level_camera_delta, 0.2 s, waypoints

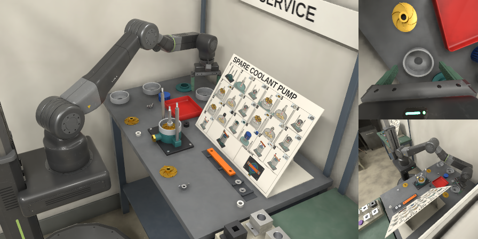R 127 821 1522, 0 100 0, -99 0 -12, 110. Base. Camera 873, 0 55 83, 100 0 0

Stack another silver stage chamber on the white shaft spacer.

R499517499500500500500
